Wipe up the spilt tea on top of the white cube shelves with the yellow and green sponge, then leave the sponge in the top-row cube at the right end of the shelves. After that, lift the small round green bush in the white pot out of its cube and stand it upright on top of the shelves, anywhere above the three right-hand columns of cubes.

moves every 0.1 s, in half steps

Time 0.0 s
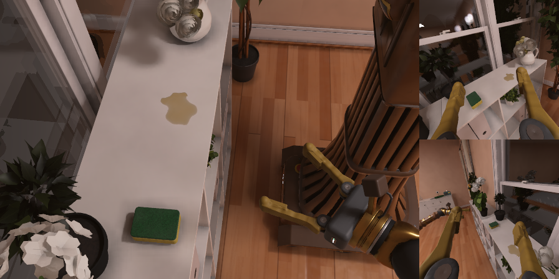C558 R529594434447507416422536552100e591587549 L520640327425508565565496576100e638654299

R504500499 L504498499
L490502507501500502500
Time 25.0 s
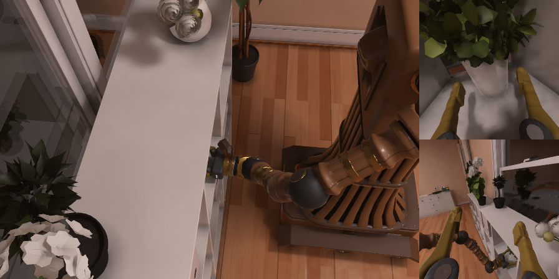C558 R529635434447507416422536552100e591629549 L464768407403501522522500598100e548710352

L456498511
L458498510
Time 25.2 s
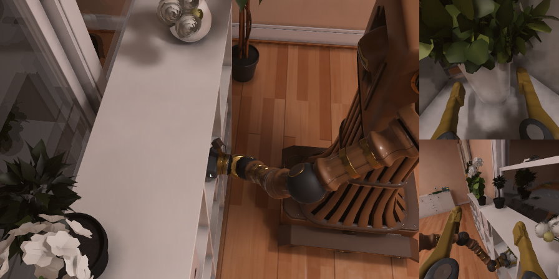C558 R529635434447507416422536552100e591629549 L460768408403501522522500598100e548710355

L462496509
L468496507
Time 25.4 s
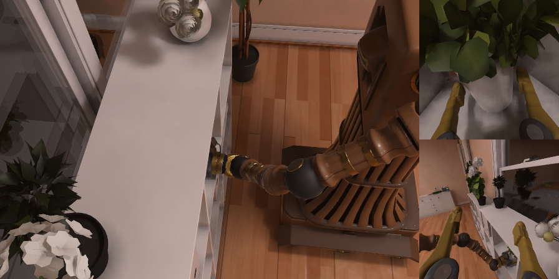C558 R529635434447507416422536552100e591629549 L456769409403501522522500597100e547710359

L482496505
hold
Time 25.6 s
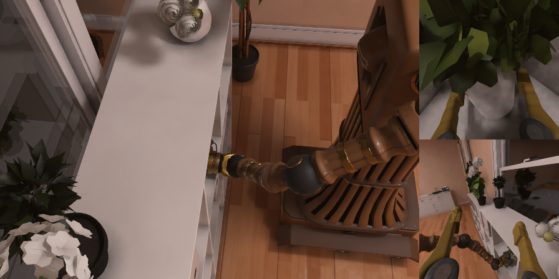C558 R529635434447507416422536552100e591629549 L454769410403502522522500598100e547711361

hold
hold
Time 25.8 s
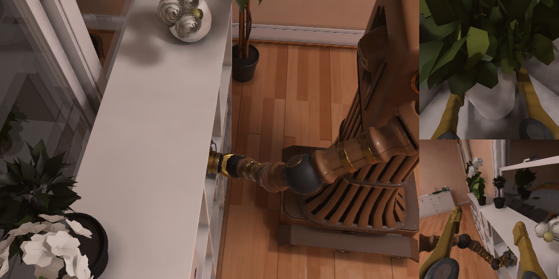C558 R529635434447507416422536552100e591629549 L454769410402502522522500598100e547711362

L504494499500502500460
L504494499500502500460
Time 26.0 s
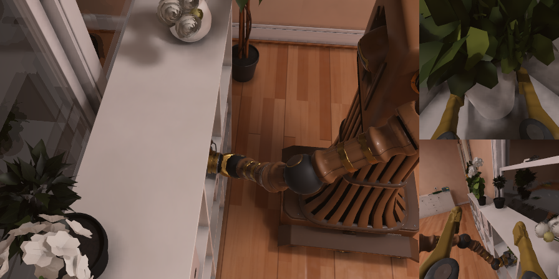C558 R529635434447507416422536552100e591629549 L454769410403502522522500597100e547711361

L506494498500500500460
L506494498500500500460
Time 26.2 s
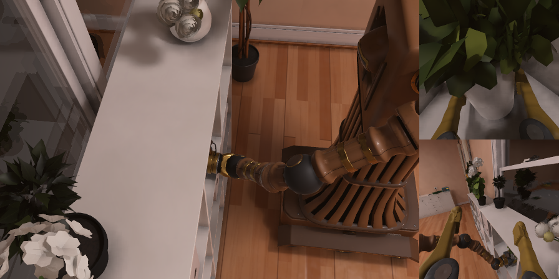C558 R529635434447507416422536552100e591629550 L454769410403502523523500597091e547711361

L506494498500500500490
L507488500500500500490
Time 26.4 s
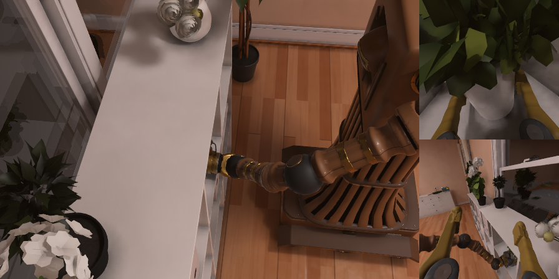C558 R529635434447507416422536552100e591629550 L454769410403502523523500597091e547711361

L506482501500500500490
L504476499
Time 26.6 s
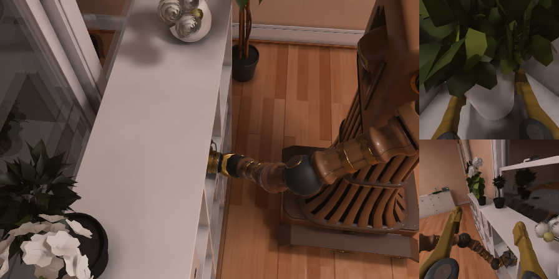C558 R528635434447507416422536552100e591629550 L454768410403502522522500597091e547710361

L503474501
hold
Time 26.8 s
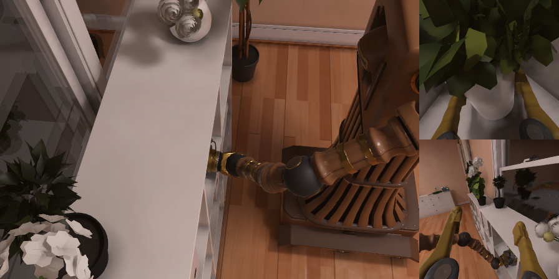C558 R529635434447507416422536552100e591629550 L454766410403502522522500597091e546709359

L506486501
hold
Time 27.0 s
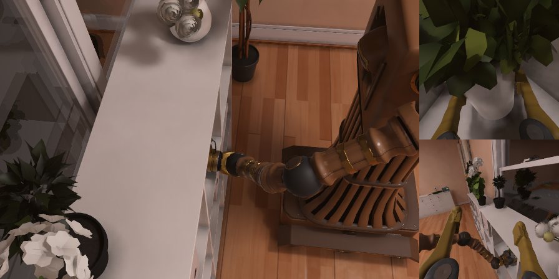C558 R528635434447507416422536552100e591629550 L454766410403502522522500597091e546709359

hold
hold
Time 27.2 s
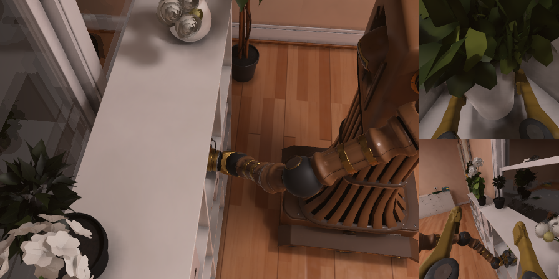C558 R529635434447507416422536552100e591629550 L454765410403502522522500597090e546708359

L526494489
L552494476498502501500
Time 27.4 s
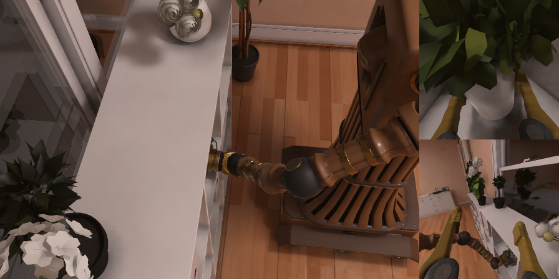C558 R528635434447507416422536552100e591629550 L456765409403502522522500597091e546708358

L578492465500504500500
L591492459501506502500
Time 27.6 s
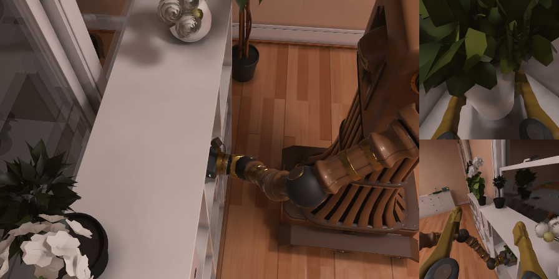C558 R529635434447507416422536552100e591629550 L463765406403503523523500597091e546707352

L599490456501506502500e522498434
L603492456499506503500
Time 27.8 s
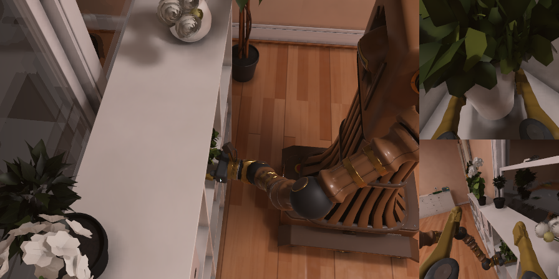C558 R528635434447507416422536552100e591629550 L469765403403502525525500597091e548706345

L605490454
L605492454501506502500
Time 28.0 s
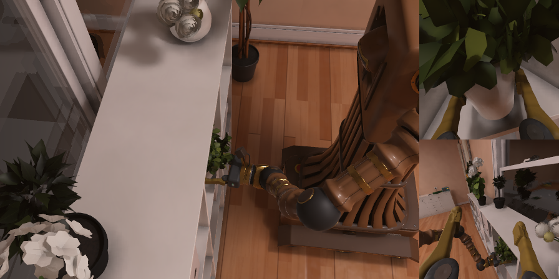C558 R529635434447507416422536552100e591629550 L480764398404502526526500597091e551705338

L603492456501506502500
L603492456501506502500
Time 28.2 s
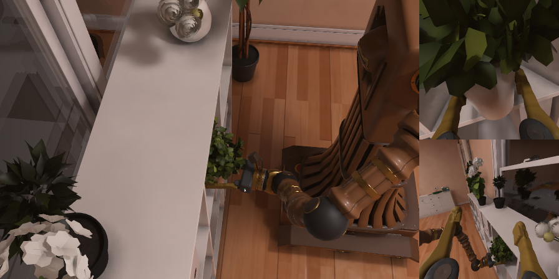C558 R529635434447507416422536552100e591629550 L488764394404502528528500596091e553704332

L603492456500506500500
L605490454500506500500
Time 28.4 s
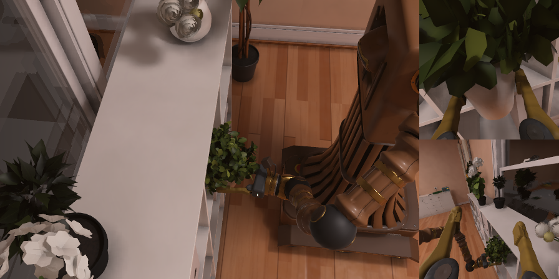C558 R529635434447507416422536552100e591629550 L497763390404502529529500596091e556703327

L601482452498506501500
L596472448499506503500
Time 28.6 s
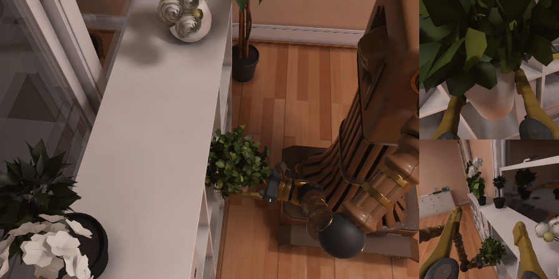C558 R529635434447507416422536552100e591629550 L506762386405502531531500595091e560702322

L586456445501506502500e540468438
L577442442501508502500
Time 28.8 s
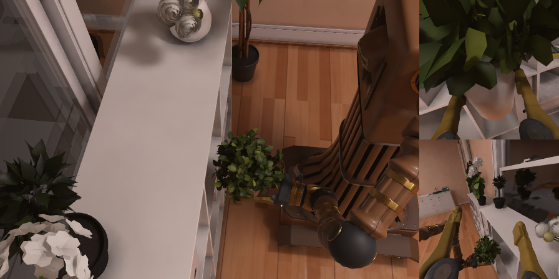C558 R528635434447507416422536552100e591629550 L513758381406502533533500595091e563699316

L562420438501508502500
L546400437501508502500
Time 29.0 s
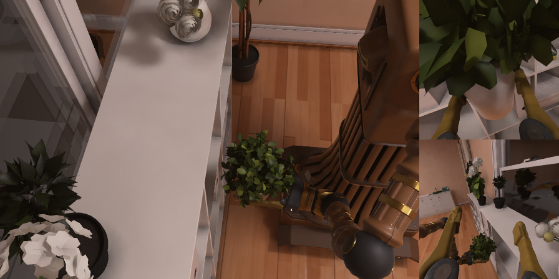C558 R529635434447507416422536552100e591629550 L518751376406502535535500594091e568694309

L527386437501508502500
L511378442501508502500
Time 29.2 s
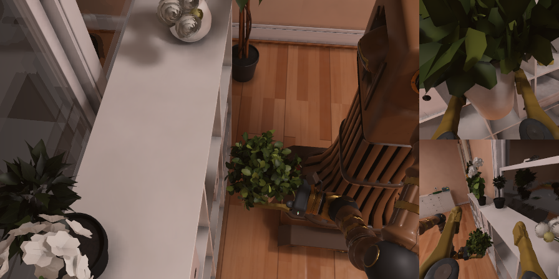C558 R528635434447507416422536552100e591629550 L519744371407503536536500593091e575686302

L496374445501508502500
L486374449501508502500
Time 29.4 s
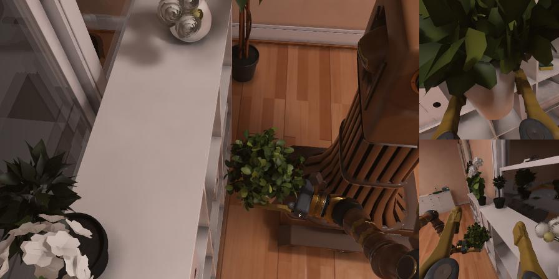C558 R529635434447507416422536552100e591629550 L519731366408503539539500592091e585677295

L479372452501508502500
L471372454499508503500
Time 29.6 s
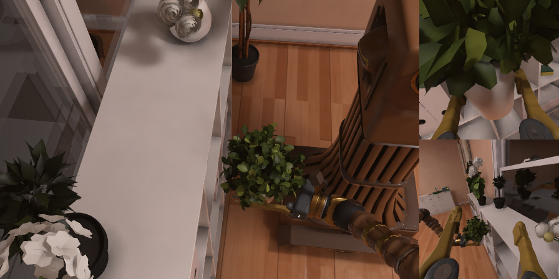C558 R529635434447507416422536552100e591629550 L516720362409503541541500591090e598671291

L462374456e581474488
L454378459501504502500
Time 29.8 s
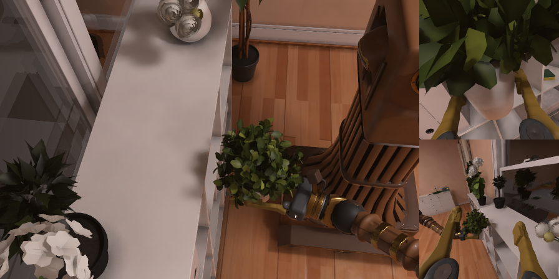C558 R529635434447507416422536552100e591629550 L512709358410503543543500590090e609668289

L441384463501504502500
L426392471
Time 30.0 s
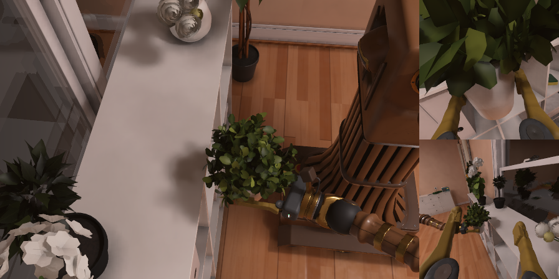C558 R529635434447507416422536552100e591629550 L509702356410503544544500590090e614666289

L409406480
L395422492
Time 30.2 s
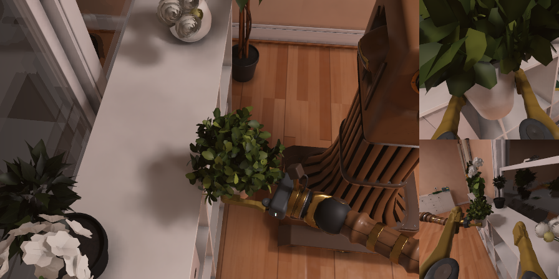C558 R529635434447507416422536552100e591629550 L499692353411503545545500589090e613667289

L384446507501496502500
L376466518
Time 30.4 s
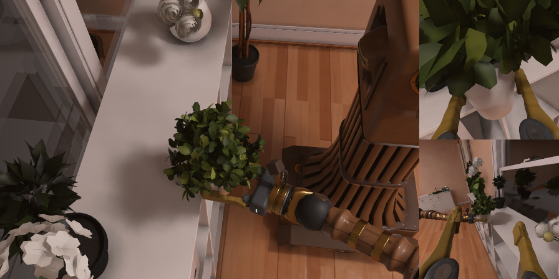C558 R529635434447507416422536552100e591629550 L488688354410502544544500590090e605667289

L373486527501494502500
L377496529499492503500
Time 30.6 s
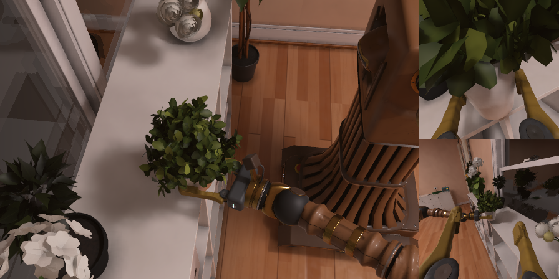C558 R529635434447507416423536552100e591629550 L480687356410502544544500590090e594666291

L388506528
L406514526498494501500
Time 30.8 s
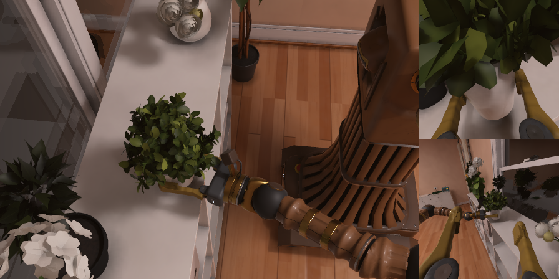C558 R528635434447507416423536552100e591629550 L467687359409501541541500591090e584666294

L427522521500494500500
L448528516
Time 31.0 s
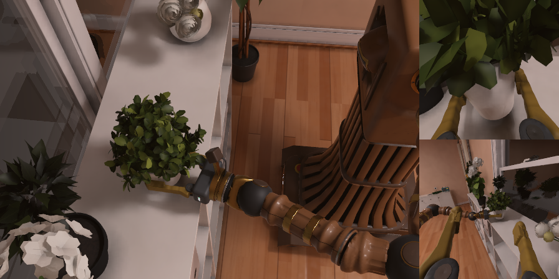C558 R528635434447507416423536552100e591629550 L461689360408502540540500592090e577666297

L468532510
L485532506
